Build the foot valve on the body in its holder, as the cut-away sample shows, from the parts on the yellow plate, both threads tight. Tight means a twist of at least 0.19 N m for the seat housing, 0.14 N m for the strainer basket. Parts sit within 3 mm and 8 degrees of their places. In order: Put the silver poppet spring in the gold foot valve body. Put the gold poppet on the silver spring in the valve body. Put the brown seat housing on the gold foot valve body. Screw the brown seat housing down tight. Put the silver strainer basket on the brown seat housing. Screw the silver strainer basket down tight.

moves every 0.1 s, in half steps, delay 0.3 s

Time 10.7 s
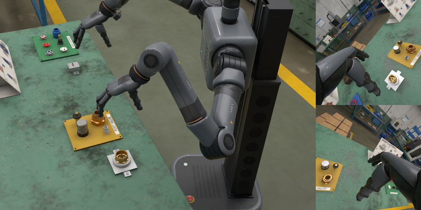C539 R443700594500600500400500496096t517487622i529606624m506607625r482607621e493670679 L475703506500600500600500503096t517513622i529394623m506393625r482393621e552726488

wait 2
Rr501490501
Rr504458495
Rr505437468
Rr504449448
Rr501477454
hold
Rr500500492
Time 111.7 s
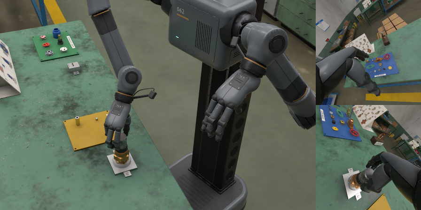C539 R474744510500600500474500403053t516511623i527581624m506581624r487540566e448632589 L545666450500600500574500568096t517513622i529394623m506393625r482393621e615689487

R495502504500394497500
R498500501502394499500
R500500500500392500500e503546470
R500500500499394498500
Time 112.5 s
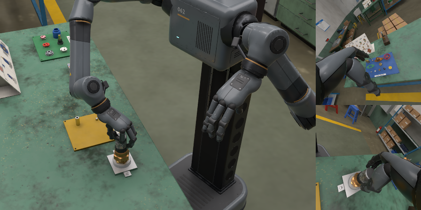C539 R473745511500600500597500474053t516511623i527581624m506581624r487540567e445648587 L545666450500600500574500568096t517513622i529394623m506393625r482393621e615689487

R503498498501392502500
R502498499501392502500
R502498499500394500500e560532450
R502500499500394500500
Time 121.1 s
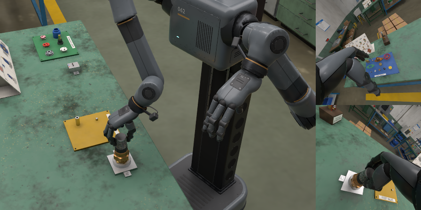C539 R473745510500600499401500488031t512522623i526569625m506570624r486542556e470630568 L545667449500600500573500568096t517513622i529394623m506393625r482393621e615689487

hold
hold
Rt517533489 L498498504
Rt515532489i499486496m500486495
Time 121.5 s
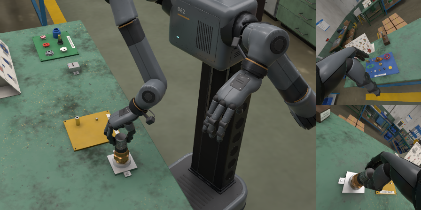C539 R473745510500600499400500499031t511522623i526569624m506570624r486542556e470631567 L545667449500600500573500568096t517513622i529394623m506393625r482393621e615689487

Rt508516497i499493498m500493498
R500500503500500500500t499500500i500499500m500500501
R500500503500498500500t499499500i500501500m500501500
R498498504500496500500t500499500i500501500m500502500
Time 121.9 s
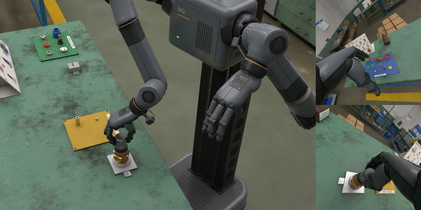C539 R473745510500600499400500499031t511522623i526569624m506570624r486542556e470631567 L545666449500600500573500568096t517513622i529394623m506393625r482393621e615689487

R500486503500496500500t500499500i500502500m500502500 L501500502
R501466502500496500500t500498500i500503500m500504500
R500450500500494500500t503492500i501509500m500509500r500499504
R498442504500492500500t505487500i501514500m500513500r500499505
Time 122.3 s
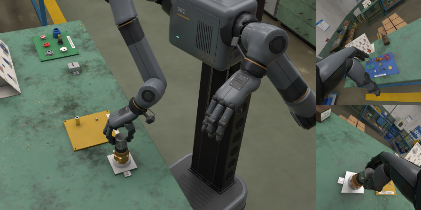C539 R473744511500600499400500496037t511519623i526572624m506572625r486542556e469630568 L545666450500600500574500568096t517513622i529394623m506393625r482393621e615689487

R494444509500492500500t505485500i502517500m500516500r500499505
R490452517500494500500t503487500i501515500m500515500r500499506
R483460532502494499500i501508500m500508500r500499505e491460539
R480466544502492499500
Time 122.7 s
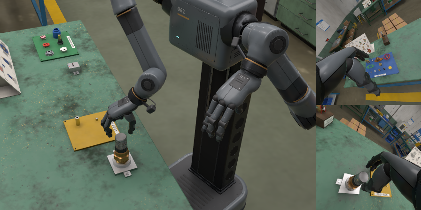C539 R472733512500600499400500491062t515507624i527586625m506586625r487541561e468622574 L545667450500600500574500568096t517513622i529394623m506393625r482393621e615689487

R477470551500490500500r500500502 L500498500
R477470554500490500500
R480476544
R484484529
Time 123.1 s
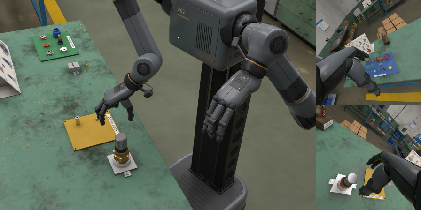C539 R468725520500600499401500485078t516499624i528594625m506594625r487540566e464614583 L545666449500600500574500568096t517513622i529394623m506393625r482393621e615689487

R491492514501500502500
hold
hold
hold
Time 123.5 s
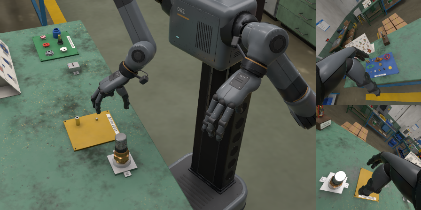C539 R465721527500600499402500483078t516499624i528594625m506594625r487540567e462610591 L545666450500600500574500568096t517513622i529394623m506393625r482393621e615689487

hold
hold
hold
hold
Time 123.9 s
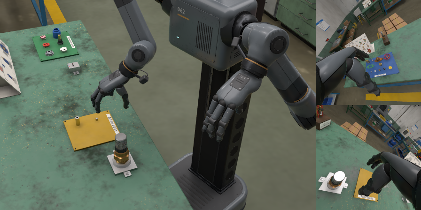C539 R465721527500600500401500483078t516499624i528594625m506594625r487540567e462610591 L545666450500600500574500568096t517513622i529394623m506393625r482393621e615689487

hold
hold
hold
hold
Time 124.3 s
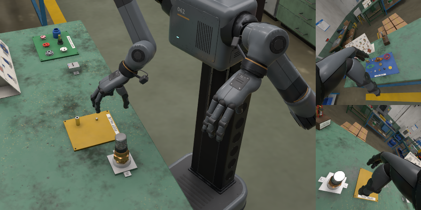C539 R465721527500600500401500483078t516499624i528594625m506594625r487540567e462610591 L545666450500600500574500568096t517513622i529394623m506393625r482393621e615689487

hold
hold
hold
hold
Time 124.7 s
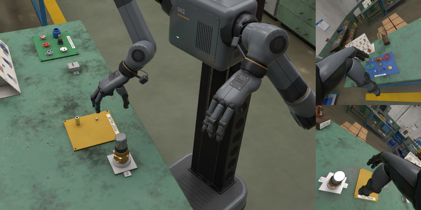C539 R465721527500600500401500483078t516499624i528594625m506594625r487540567e462610591 L545666450500600500574500568096t517513622i529394623m506393625r482393621e615689487

done
